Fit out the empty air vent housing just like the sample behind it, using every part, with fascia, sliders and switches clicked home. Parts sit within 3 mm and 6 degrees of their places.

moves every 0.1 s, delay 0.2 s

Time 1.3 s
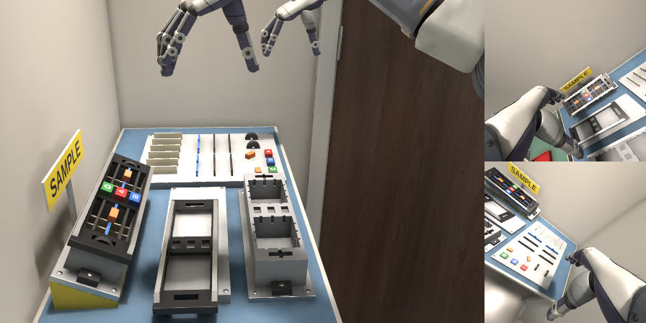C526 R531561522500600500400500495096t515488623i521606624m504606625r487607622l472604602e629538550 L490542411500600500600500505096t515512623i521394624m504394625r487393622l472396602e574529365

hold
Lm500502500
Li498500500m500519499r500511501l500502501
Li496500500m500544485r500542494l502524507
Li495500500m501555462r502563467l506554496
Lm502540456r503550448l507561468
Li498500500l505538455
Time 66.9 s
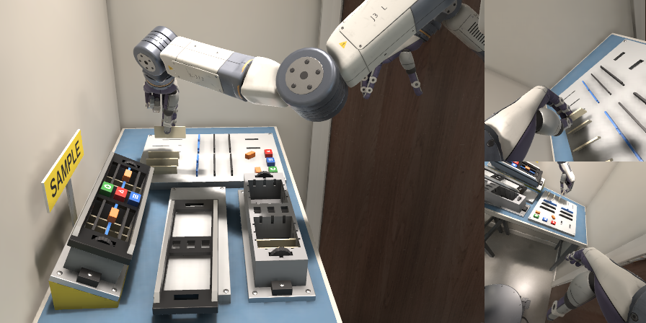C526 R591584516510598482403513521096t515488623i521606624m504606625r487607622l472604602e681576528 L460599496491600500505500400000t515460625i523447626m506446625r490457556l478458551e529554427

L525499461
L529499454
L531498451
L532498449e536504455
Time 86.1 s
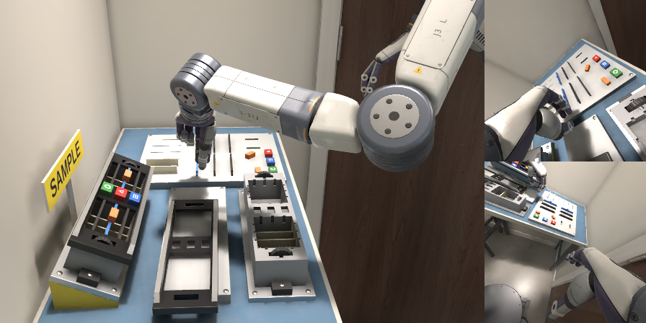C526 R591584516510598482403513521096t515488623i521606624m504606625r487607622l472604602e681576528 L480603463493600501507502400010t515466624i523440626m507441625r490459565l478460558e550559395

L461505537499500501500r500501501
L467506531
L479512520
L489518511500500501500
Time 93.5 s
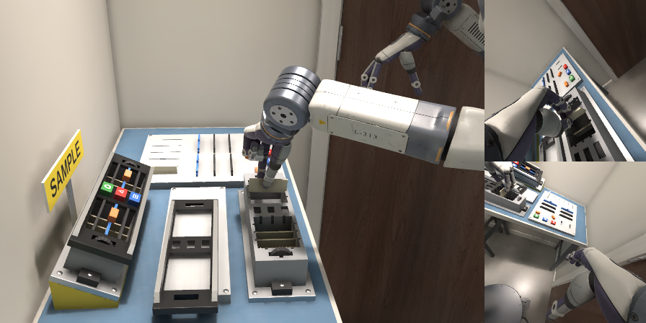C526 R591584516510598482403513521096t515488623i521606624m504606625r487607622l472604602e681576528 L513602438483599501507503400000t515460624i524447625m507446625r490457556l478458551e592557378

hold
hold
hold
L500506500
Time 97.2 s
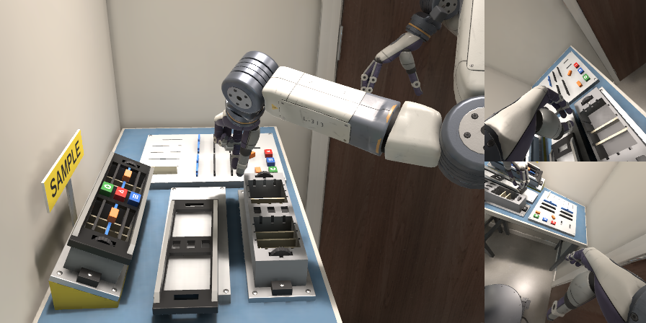C526 R591584516510598482403513521096t515488623i521606624m504606625r487607622l472604602e681576528 L498599447488599501507502400011t515466625i524440625m507440626r490460565l479461559e575559381

L452503532
L452504531500500499500
L453505531e456496539
L454505530e460494542
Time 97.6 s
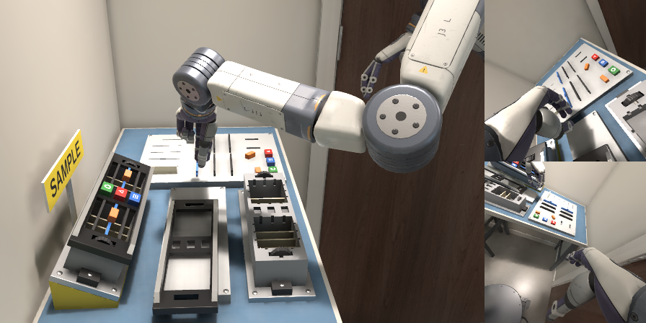C526 R591584516510598482403513521096t515488623i521606624m504606625r487607622l472604602e681576528 L480601460489599500506501400011t515466625i524440625m507440626r490460566l479461559e554558392

L458505528500500500500e465493542
L465509523499500500500
L476516517
L487520510
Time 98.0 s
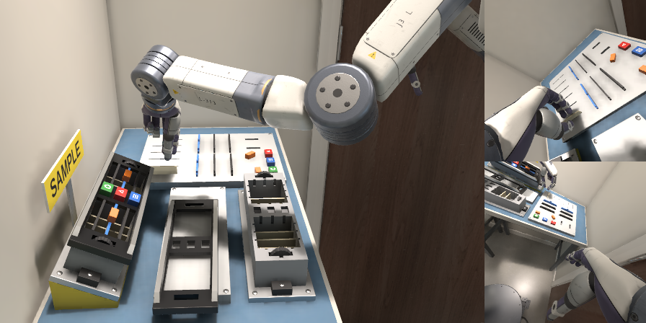C526 R591584516510598482403513521096t515488623i521606624m504606625r487607622l472604602e681576528 L462603471491600500506500400011t515466625i524440625m507440626r490460566l479461559e537556408

L494520504
L499518501
L500516500
L501510500
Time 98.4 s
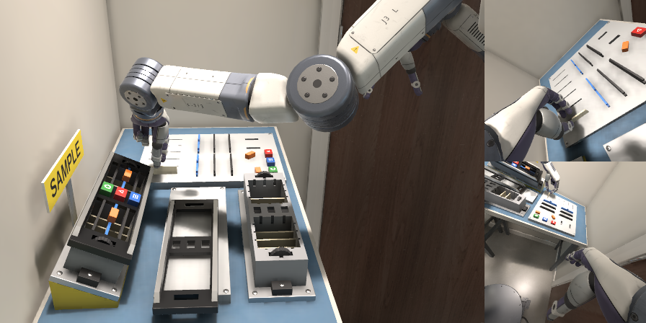C526 R591584516510598482403513521096t515488623i521606624m504606625r487607622l472604602e681576528 L457610475491600499506500400011t515466625i524440625m507440626r490460566l479461559e532555417

L500505500
hold
Lt500494500i500505500m499506500
hold
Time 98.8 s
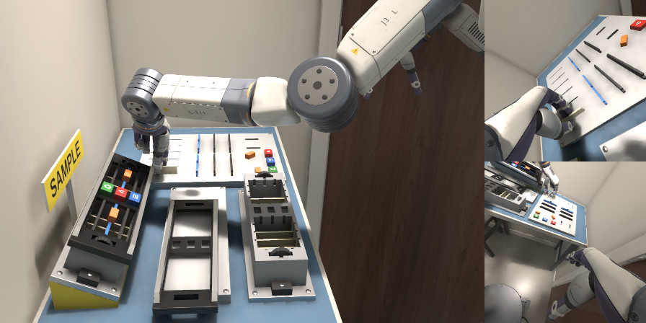C526 R591584516510598482403513521096t515488623i521606624m504606625r487607622l472604602e681576528 L457614475491600499506500400011t515466625i524440625m507440626r490460566l479461559e533556419

Lt500494500i500505500m500506500
Lt500495500i499505500m500505500
Lt500496499i499501500m500502499
Lt501491496i499503498m500504497r500500499l500500499
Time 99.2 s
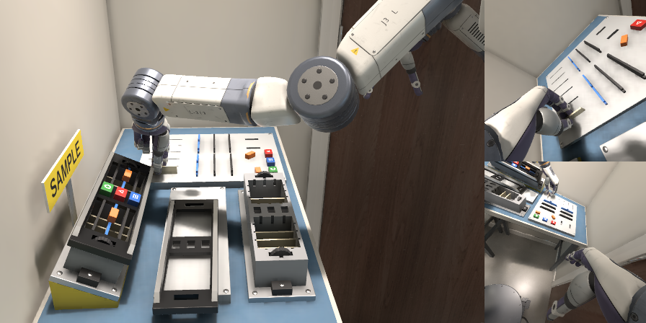C526 R591584516510598482403513521096t515488623i521606624m504606625r487607622l472604602e681576528 L457614475491600499506500400001t515461625i524445626m506446626r490460566l479461559e532556419

Lt501486494i499504497m499505496r500500497l501500497
L500500500t501486494i499505497m499507496
Lt501487495i499505498r500500497l501499497
Lr500500497l500500497
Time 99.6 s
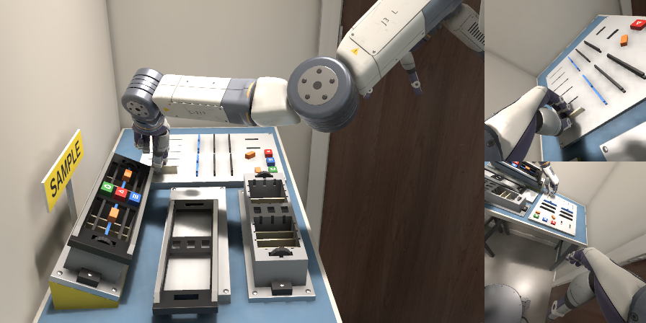C526 R591584516510598482403513521096t515488623i521606624m504606625r487607622l472604602e681576528 L457614475491600499506500400000t515459624i524446625m506446625r490460564l479461558e533556419

Lr500500497
Lr500500497l500500498
hold
Lr500499497l500499498
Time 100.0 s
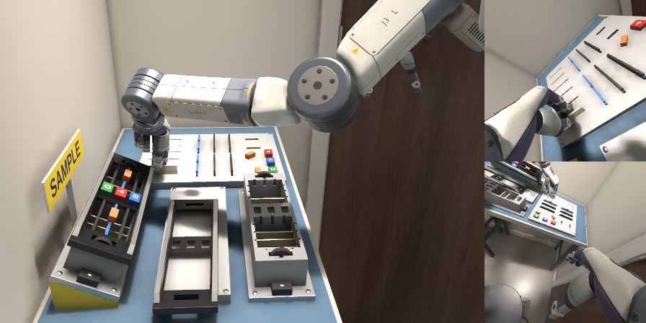C526 R591584516510598482403513521096t515488623i521606624m504606625r487607622l472604602e681576528 L457614475491600499506500400000t515459624i524446625m506446625r490460560l479461554e533556419

L500495500
L500487500
L501479499r499499499l500499499
L502475498
L506475496
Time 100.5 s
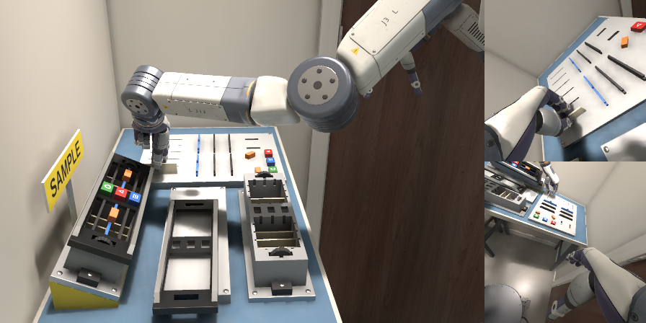C526 R591584516510598482403513521096t515488623i521606624m504606625r487607622l472604602e681576528 L457612475491600499506500400000t515459624i524446625m506446625r491459557l479460552e532555418

L510476494t501488496r500498499l500499499
L515483492
L517488490501500499500
L515494492
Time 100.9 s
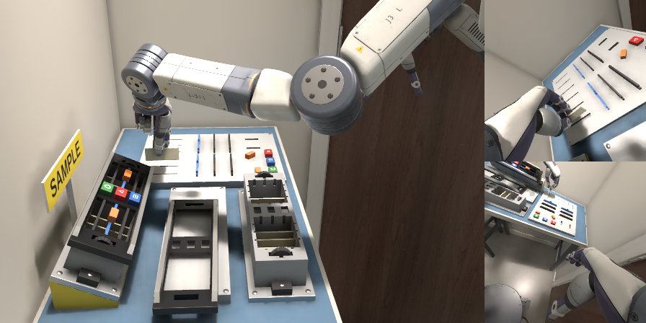C526 R591584516510598482403513521096t515488623i521606624m504606625r487607622l472604602e681576528 L459602474491600499506500400000t515459624i524446625m506446625r490458556l478459551e533554413

L508498495
L502500499500500500500
hold
hold
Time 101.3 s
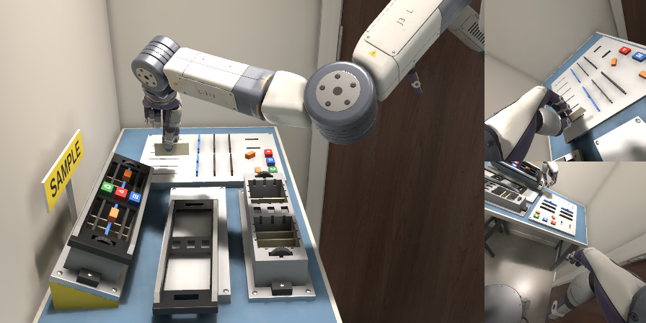C526 R591584516509598482403513521096t515488623i521606624m504606625r487607622l472604602e681576528 L464599471491600500506501400000t515459624i524446625m506446625r490457556l478458551e537555407

L508499495
L518498489
L529498484501500500500
L535496481
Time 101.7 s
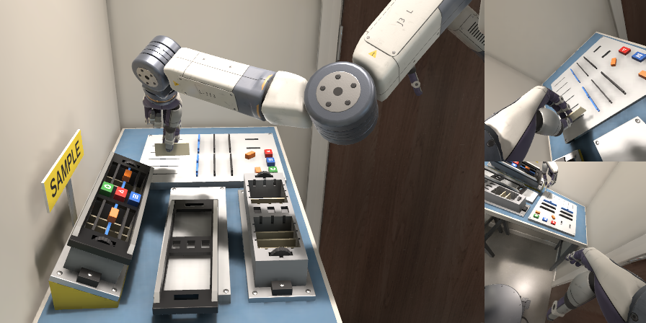C526 R591584516510598482403513521096t515488623i521606624m504606625r487607622l472604602e681576528 L465599470491600500506501400000t515459624i524446625m506446625r490457556l478458551e538555406

L542496477
L546495474501499500500
L548496473
L548496473
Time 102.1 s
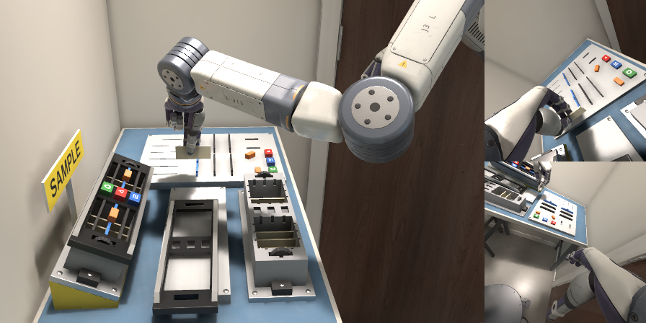C526 R591584516510598481403513521096t515488623i521606624m504606625r487607622l472604602e681576528 L478597463491600501506502400000t515459624i524446625m506446625r490457556l478458551e549557395

L547495473501500499500
L546496474e550500480
L541500477501500500500
L535504481
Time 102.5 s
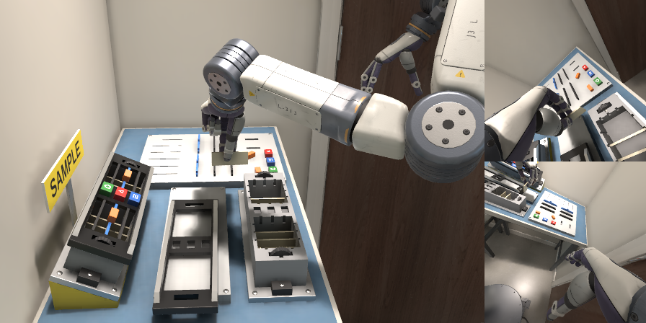C526 R591584516510598481403513521096t515488623i521606624m504606625r487607622l472604602e681576528 L497595452490600502507503400000t515459624i524446625m506446625r490457556l478458551e568558383

L522512488
L512517493
L504514497
hold
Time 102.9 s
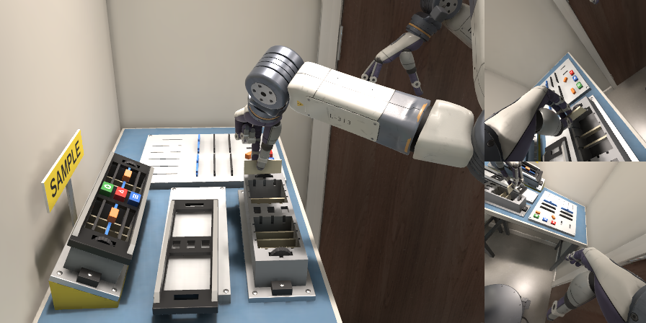C526 R592584516509598482403513521096t515488623i521606624m504606625r487607622l472604602e681576528 L511596444490599503507504400000t515459624i524446625m506446625r490457556l478458551e584558379

L500501501
hold
hold
hold
